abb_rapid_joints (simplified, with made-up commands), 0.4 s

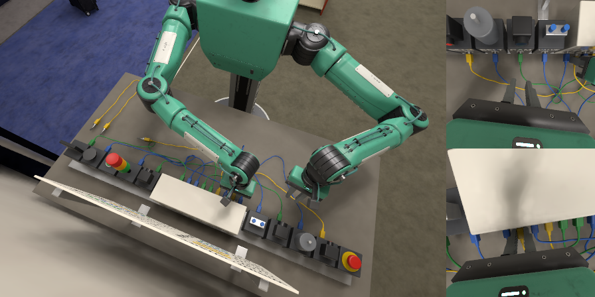R joints 87 -9 -92 65 74 -83 75, 634 183 60, 23 0 -97, 0 -100 0, 14. L joints 73 66 -63 111 79 -90 32, 577 368 143, 26 -5 -96, -18 -98 0, 21. Torso joints 568. Base. Camera 784 187 819, -38 -13 -91, -37 93 2
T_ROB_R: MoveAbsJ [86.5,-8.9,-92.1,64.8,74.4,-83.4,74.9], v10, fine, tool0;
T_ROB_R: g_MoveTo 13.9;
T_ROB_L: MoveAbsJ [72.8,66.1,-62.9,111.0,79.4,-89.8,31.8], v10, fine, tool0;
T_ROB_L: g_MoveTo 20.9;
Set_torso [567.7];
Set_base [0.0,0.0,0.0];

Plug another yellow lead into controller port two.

T_ROB_R: MoveAbsJ [86.4,-9.7,-92.0,61.6,73.7,-82.3,72.5], v40, fine, tool0;
T_ROB_R: g_MoveTo 0.0;
T_ROB_L: MoveAbsJ [72.7,65.9,-63.0,110.6,79.4,-89.7,31.6], v10, fine, tool0;
Set_base [-0.1,0.0,0.0];
